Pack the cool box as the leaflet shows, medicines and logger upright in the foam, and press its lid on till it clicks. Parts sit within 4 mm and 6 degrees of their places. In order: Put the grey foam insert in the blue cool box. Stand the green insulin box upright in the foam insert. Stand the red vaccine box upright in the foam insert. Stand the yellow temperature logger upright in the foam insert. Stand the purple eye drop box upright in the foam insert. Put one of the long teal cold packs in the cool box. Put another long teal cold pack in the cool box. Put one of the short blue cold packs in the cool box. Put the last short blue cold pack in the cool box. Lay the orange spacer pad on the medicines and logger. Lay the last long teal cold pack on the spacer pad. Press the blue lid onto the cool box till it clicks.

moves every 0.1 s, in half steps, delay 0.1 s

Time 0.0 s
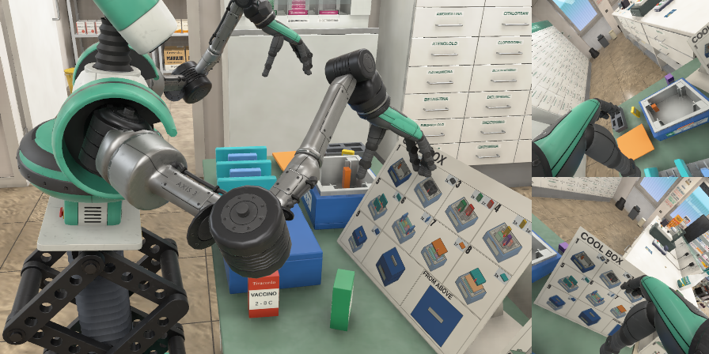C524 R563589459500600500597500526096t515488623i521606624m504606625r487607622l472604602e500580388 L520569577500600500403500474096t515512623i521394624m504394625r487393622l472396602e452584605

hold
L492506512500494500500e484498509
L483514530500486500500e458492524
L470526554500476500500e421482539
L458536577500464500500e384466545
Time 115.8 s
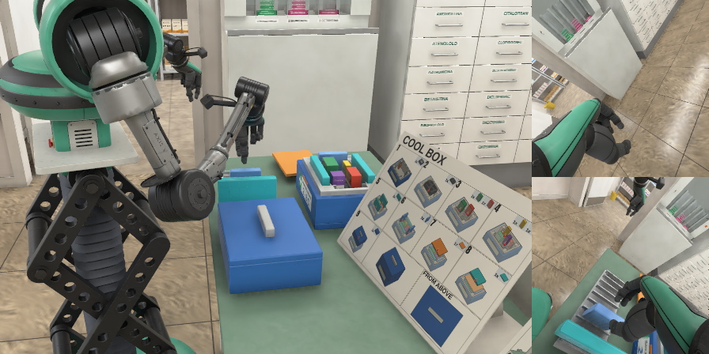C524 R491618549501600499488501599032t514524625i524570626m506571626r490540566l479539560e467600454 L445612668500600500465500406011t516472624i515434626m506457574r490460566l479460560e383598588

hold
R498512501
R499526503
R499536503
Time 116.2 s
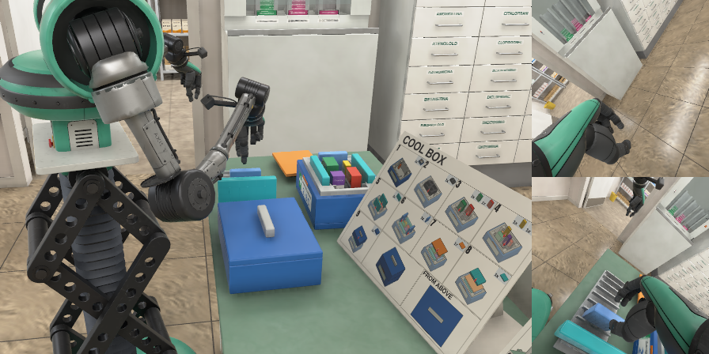C524 R491619549500600500488500599032t514524625i524570626m506571626r490540566l479539560e467600454 L444612668500600500465500406011t516472624i515434626m506457574r490460566l479460560e383598588

R498538501
R498534501
R498526501t501504500i500496500m500497500
R500516500t501506500i500494500m500495500
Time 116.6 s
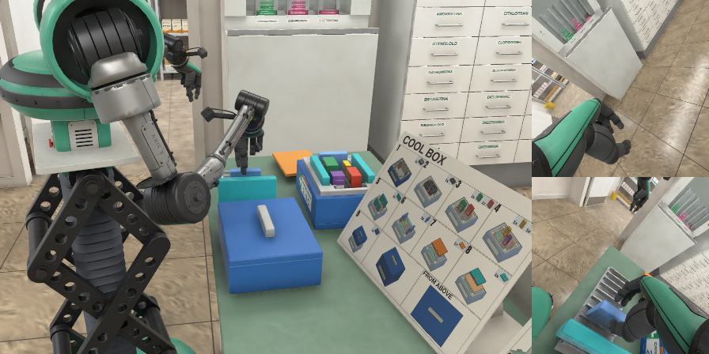C524 R491626550500600500488500599032t514524625i524570626m506571626r490540566l479539560e465601452 L444612668500600500465500406011t516472624i515434626m506457574r490460566l479460560e383598588

R500508500t500506500i500493500m500495500
Rt500505500i500493500m500494500
Rt500505500i500493500m500494500
Rt500500499i500498500m500494500
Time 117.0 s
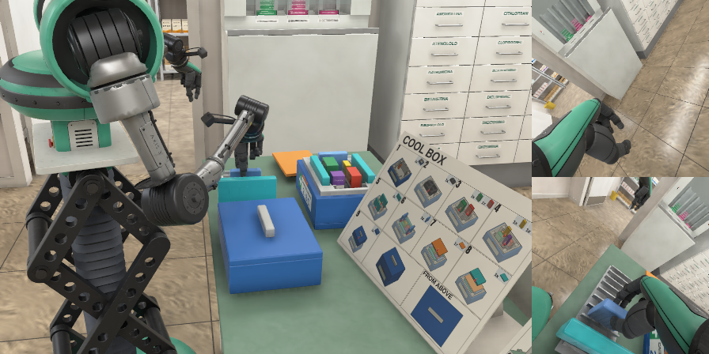C524 R491629550500600500488500599018t515530625i524562626m506563626r490540566l479539560e464601452 L444612668500600500465500406011t516472624i515434626m506457574r490460566l479460560e383598588

Rt500503499i500497499m500499499
Rt501514496i499492497m500495497r500500499l500500499
Rt503526491i498487495m500491495r500500497l500500497
Rt504533487i497484494m499487494
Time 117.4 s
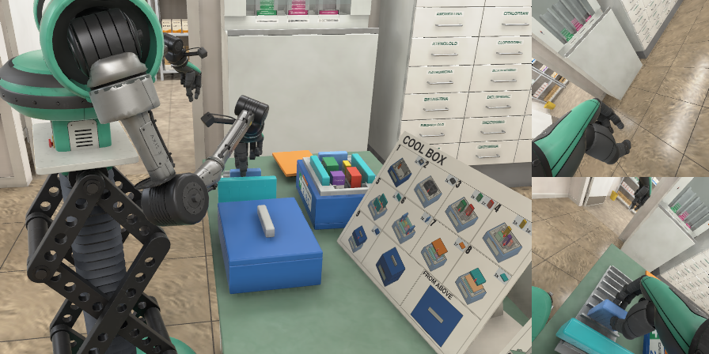C524 R491629550500600500488500599016t515530625i524561626m506561625r490540566l479539559e464601452 L444612668500600500465500406011t516472624i515434626m506457574r490460566l479460560e383598588

Rt504531487i497484494m499487494r500500497l501501497
Rr500500497
Rl501501498
Rm500486494r500500497l500500498
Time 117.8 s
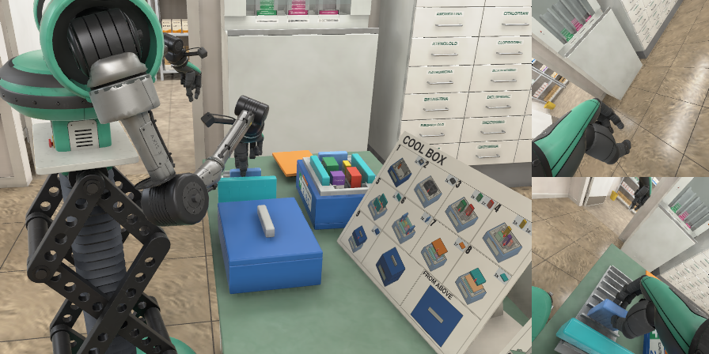C524 R491629550500600500488500599014t515532624i524561626m506561625r490540561l479540555e464601452 L444612668500600500465500406011t516472624i515434626m506457574r490460566l479460560e383598588

R500496500
Rr500501497l500500498
hold
hold
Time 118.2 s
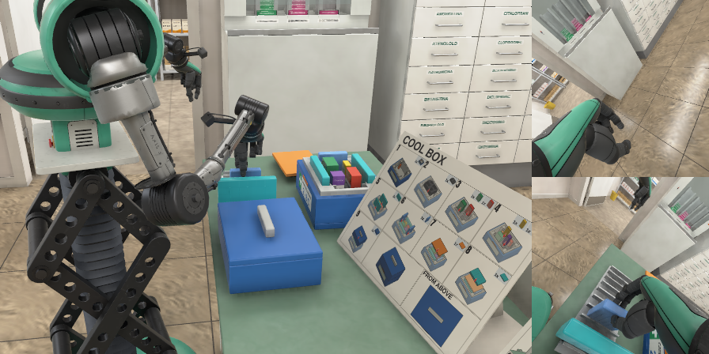C524 R491628550500600500488500599014t515532624i524561626m507561625r490541558l479540553e464601452 L444612668500600500465500406011t516472624i515434626m506457574r490460566l479460560e383598588

R500476500i497483493r500501498l500501499
R500450500
R500420500
R504398498r500501499l500501499
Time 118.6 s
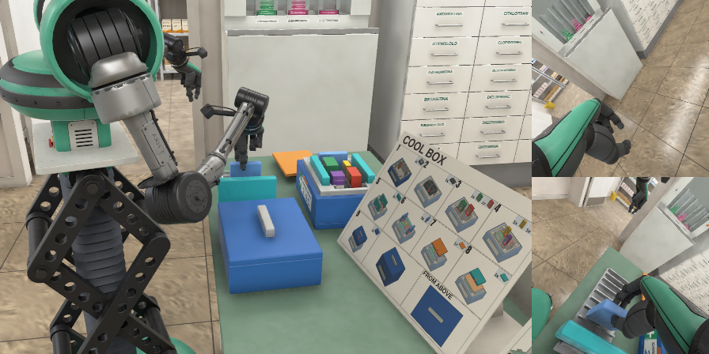C524 R491622550500600500488500599014t515532624i525560626m507561625r490542557l478541552e466601453 L444612668500600500465500406011t516472624i515434626m506457574r490460566l479460560e383598588

R519390493e537484532
R539400484501500502500e553474520
R568424475504500505500e564466495
R592450466505500506500
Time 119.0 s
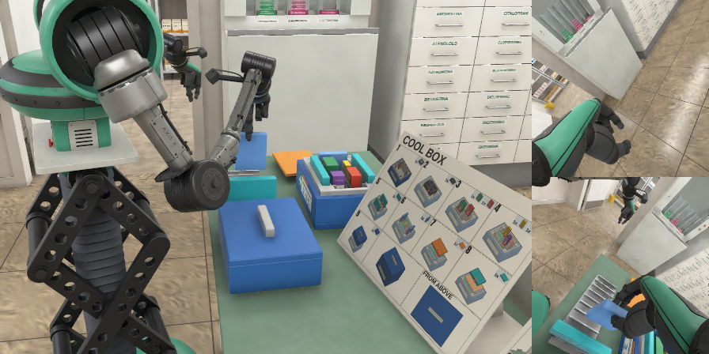C524 R499599547499600502488498599014t515532624i525560626m507561625r490542556l478542551e477595457 L444612668500600500465500406011t516472624i515434626m506457574r490460566l479460560e383598588

R608472461505498506500
R610484460507498506500
R608486461507500506500
R610486460507500506500
